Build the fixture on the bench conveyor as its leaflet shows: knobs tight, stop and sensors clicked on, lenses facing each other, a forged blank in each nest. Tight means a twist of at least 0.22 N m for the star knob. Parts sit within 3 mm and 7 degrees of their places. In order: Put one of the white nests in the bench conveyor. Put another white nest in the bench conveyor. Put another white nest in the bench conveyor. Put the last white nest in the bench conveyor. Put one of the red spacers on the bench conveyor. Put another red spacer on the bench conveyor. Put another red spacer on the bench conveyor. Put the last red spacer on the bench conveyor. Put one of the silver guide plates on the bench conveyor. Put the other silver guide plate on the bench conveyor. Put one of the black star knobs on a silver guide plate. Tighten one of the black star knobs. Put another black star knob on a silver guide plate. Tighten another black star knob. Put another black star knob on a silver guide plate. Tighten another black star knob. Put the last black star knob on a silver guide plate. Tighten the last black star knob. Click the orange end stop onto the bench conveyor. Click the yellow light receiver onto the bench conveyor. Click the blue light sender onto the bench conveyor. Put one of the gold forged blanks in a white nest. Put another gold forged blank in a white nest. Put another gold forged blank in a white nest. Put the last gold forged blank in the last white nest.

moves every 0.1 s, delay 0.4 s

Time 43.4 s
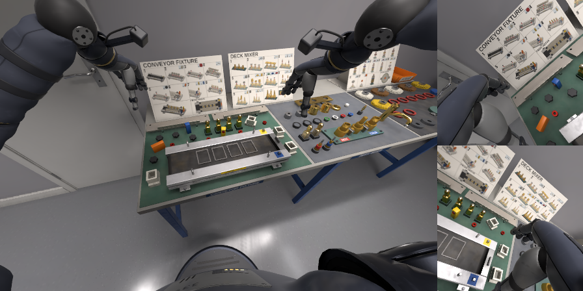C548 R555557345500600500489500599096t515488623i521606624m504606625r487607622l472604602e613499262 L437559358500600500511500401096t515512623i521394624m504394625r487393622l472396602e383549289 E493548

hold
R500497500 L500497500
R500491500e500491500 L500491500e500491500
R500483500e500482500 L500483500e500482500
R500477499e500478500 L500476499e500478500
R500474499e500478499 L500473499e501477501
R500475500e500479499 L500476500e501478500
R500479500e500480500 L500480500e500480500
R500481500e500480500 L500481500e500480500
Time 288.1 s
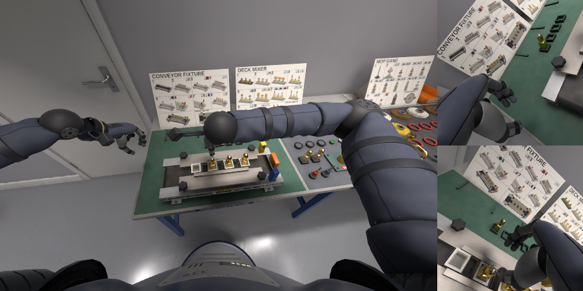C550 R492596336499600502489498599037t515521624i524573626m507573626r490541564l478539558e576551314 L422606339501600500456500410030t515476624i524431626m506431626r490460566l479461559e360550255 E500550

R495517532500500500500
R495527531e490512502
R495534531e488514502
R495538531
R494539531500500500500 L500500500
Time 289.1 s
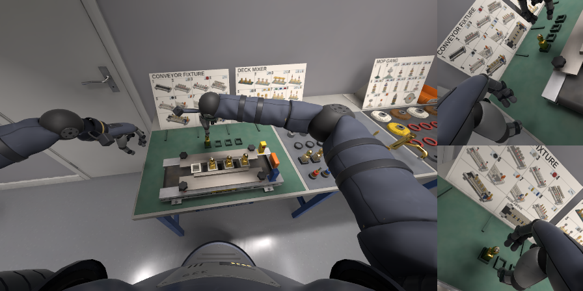C550 R486616372500600499489501599037t515521624i524573626m507573626r490540566l479539559e565561316 L422606339501600500456500410030t515476624i524431626m506431626r490460566l479461559e360550255 E500550

R500502501
hold
hold
R500505500500499500500
R500511500
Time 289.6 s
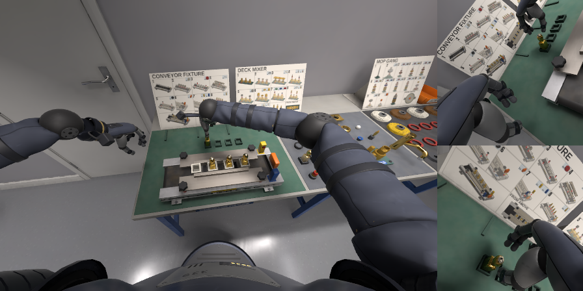C550 R485621376500600500489500599037t515521624i524573626m507573626r490540566l479539559e561565316 L422606339501600500456500410030t515476624i524431626m506431626r490460566l479461559e360550255 E500550

R500518500e498506499
R500522500
R500523500500499500500
R500523500t500502500i500497500m500497500
R500519499t500505499i500497499m499497499
R500513500t500502500i500498500m500498500
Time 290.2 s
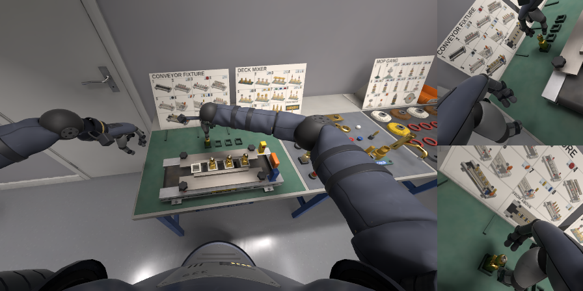C550 R485627376500600500488500599037t515521624i524573626m507573626r490540566l479539559e560567315 L422606339501600500456500410030t515476624i524431626m506431626r490460566l479461559e360550255 E500550

R501507500t500506499i500497499m500497499r500500499
Rt500499500i500500501m500500501r500500501
Rm500501500r500500501
R500499500t500501501i500497500m500496500
Ri500494500m500494500
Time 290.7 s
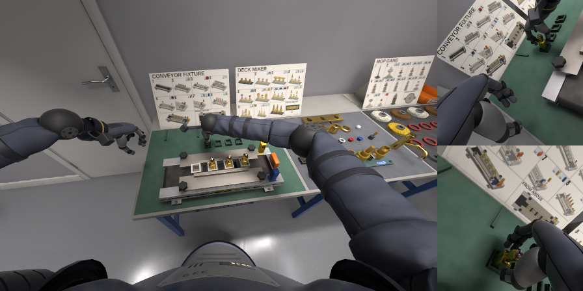C550 R485637376500600500487500599031t515524624i524570625m506570625r490540566l479539559e559572314 L422606339501600500456500410030t515476624i524431626m506431626r490460566l479461559e360550255 E500550

Rt500503501i500494500
Rt500504500i500495500m500495500
Rt500505500i500499500m500499500
Rt500504499i500496499m500498499r500500499
Rt501512497i499493498m500494498r500500497l500500498
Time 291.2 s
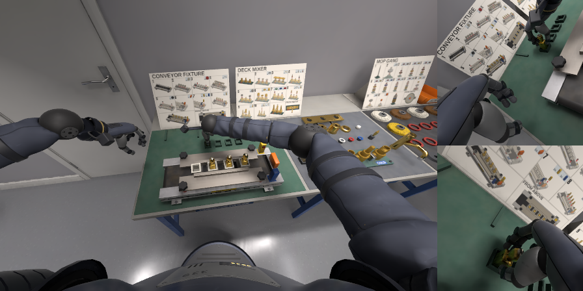C550 R485637376500600500487500599024t515526625i524565626m506565626r490540567l479539559e559572314 L422606339501600500456500410030t515476624i524431626m506431626r490460566l479461559e360550255 E500550

Rt502519494i498488497m499490496
R500499500t502521493i498488496m499489495r500500497l501500497
R500495500t502522493i498487496m499488495r500500497
R500488499r500500497l501500498
R500476499m500489496r500500497l500500498e505485503
R500465497r500500497l500500498e506480504
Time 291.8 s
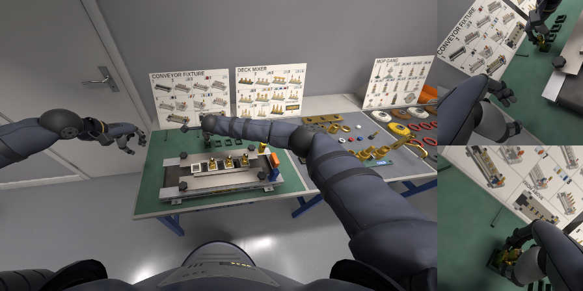C550 R485637376500600500487500599020t515529624i524563626m506563625r490540563l479539557e559572314 L422606339501600500456500410030t515476624i524431626m506431626r490460566l479461559e360550255 E500550

R498457489e507478504
R497456479r500501497l500501498e510478503
R495460467e510480502
R493468457e508484501
R492479452r499501499l500501499e503489501
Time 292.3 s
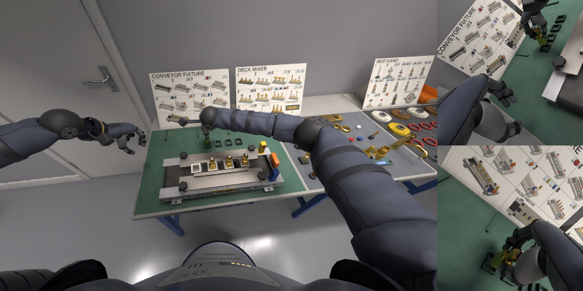C550 R485623374500600500487500599020t515528625i524563626m507563625r490540559l479539554e562565316 L422606339501600500456500410030t515476624i524431626m506431626r490460566l479461559e360550255 E500550

R492489451
R492496450
R492499450r500501499l500501499
R493501454499501500500e490501501
R493503460
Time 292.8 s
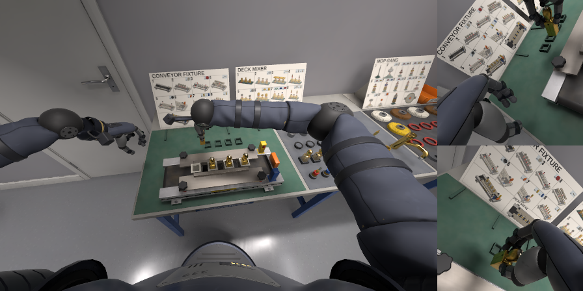C550 R481608349500600501487499599020t515528625i524563626m507563625r490541557l478541552e565557316 L422605339501600500456500410030t515476624i524431626m506431626r490460566l479461559e360550255 E500550

R495505471
R497507482
R499504492
R500501497
hold
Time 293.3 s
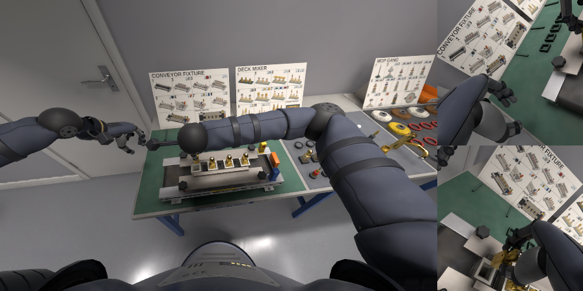C550 R477609330500600500488500599020t515528625i524563626m507563625r490542556l478542551e561559317 L422605339501600500456500410030t515476624i524431626m506431626r490460566l479461559e360550255 E500550

hold
R499501500
R499504500500501500500
R499507500
R500509500
R501510499
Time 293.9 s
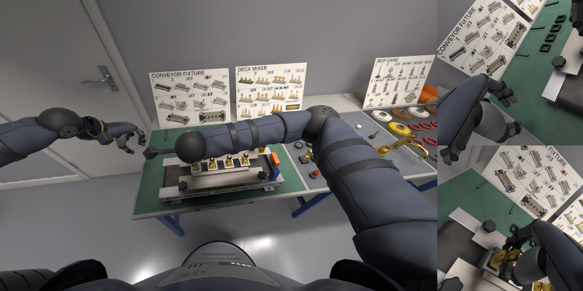C550 R476611327500600500488500599020t515528625i524563626m507563625r490542556l478542551e560560317 L422605339501600500456500410030t515476624i524431626m506431626r490460566l479461559e360550255 E500550

R501511500
R500510500
R500510500
R500508500
R500505500
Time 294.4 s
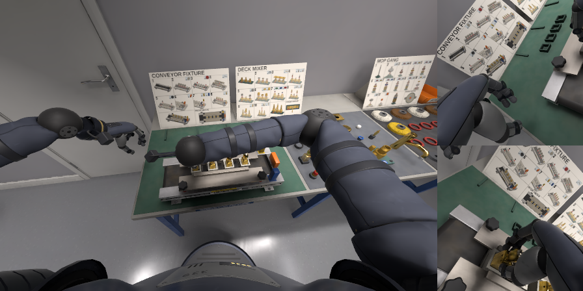C550 R476615327500600500489500599020t515528625i524563626m507563625r490542556l478542551e559563316 L422605339501600500456500410030t515476624i524431626m506431626r490460566l479461559e360550255 E500550

hold
hold
R501501499t502517495i499491497m499492497r500501500 L500494500
R500500499t501506499i500497499m500497499 L500487500e501495500
Rt500499500i500501500m500501500r500499500 L500478500e501493499
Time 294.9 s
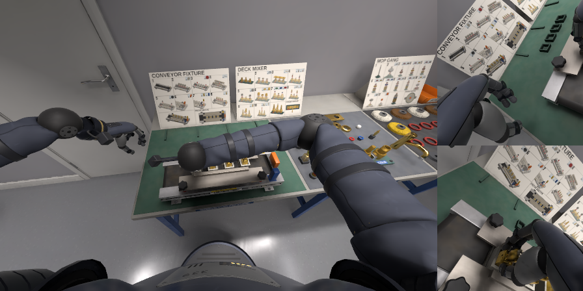C550 R476620328500600500489500599019t515528625i524563626m507563625r490542556l478542551e559565316 L422605339501600500456500410030t515476624i524431626m506431626r490460566l479461559e360550255 E500550

Rt500498500i500502500m500502500r500499500 L500472499
Rt500497500i499503500m500503500 L501476499
R500499500t500496500i500504500m500504500 L501483500
R500496500t500496500i500506500m500506500r500500503l500498503 L500492500
R501491500i500504500m500504500r500499503l500499503
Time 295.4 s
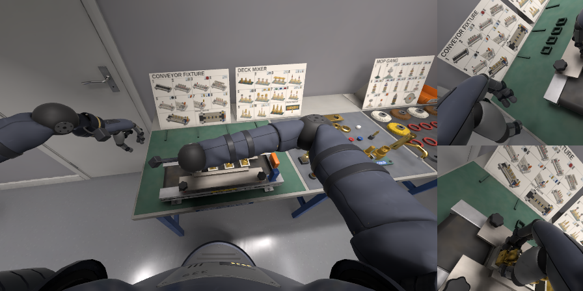C550 R476621327500600500489500599023t515527625i524565626m507565626r490542556l478542551e559566316 L421597339501600500456500410030t515476624i524431626m506431626r490460566l479461559e360549254 E500550

R501481500t500499500r500499507l501498505
R500471500l501499503e500481503
R500463501l500500502
R500460500r500500502l500500502
R500462500r500500502
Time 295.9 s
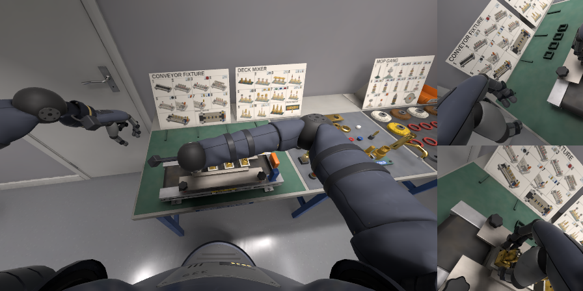C550 R476618327500600500489500599033t515522625i524571626m507571626r490541559l478541554e559564316 L422592339501600500456500410030t515476624i524431626m506431626r490460566l479461559e360548254 E500550

R500467500r500500502l500500502
R500477500
R500486500
R500494500l501499501
hold
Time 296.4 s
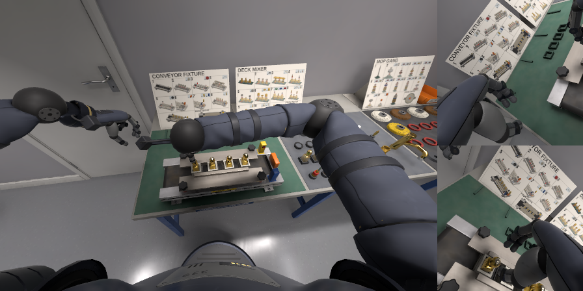C550 R476598327500600500489500599034t515522625i524571626m507571626r490540565l478540558e559553317 L422592339501600500456500410030t515476624i524431626m506431626r490460566l479461559e360548254 E500550

hold
hold
hold
hold
hold
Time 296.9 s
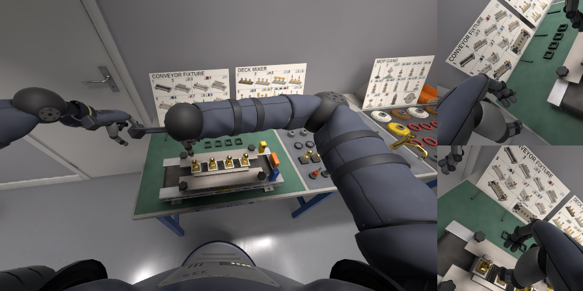C550 R476593327500600500489500599034t515522625i524571626m507571626r490540566l479539559e559551317 L422592339501600500456500410030t515476624i524431626m506431626r490460566l479461559e360548254 E500550

hold
hold
hold
hold
hold
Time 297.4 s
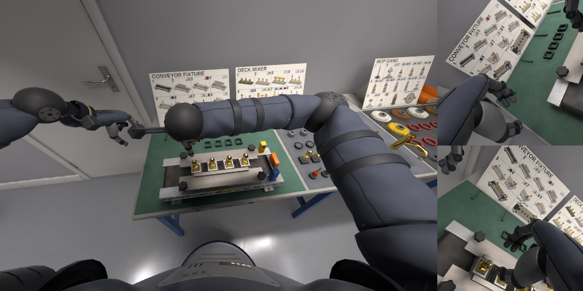C550 R476593327500600500489500599034t515522625i524571626m507571626r490540566l479539559e559551317 L422592339501600500456500410030t515476624i524431626m506431626r490460566l479461559e360548254 E500550

hold
hold
hold
hold
hold
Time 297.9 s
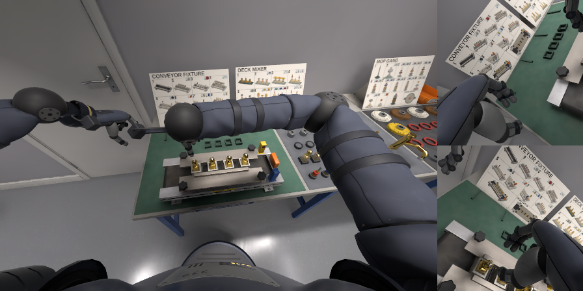C550 R476593327500600500489500599034t515522625i524571626m507571626r490540566l479539559e559551317 L422592339501600500456500410030t515476624i524431626m506431626r490460566l479461559e360548254 E500550

done
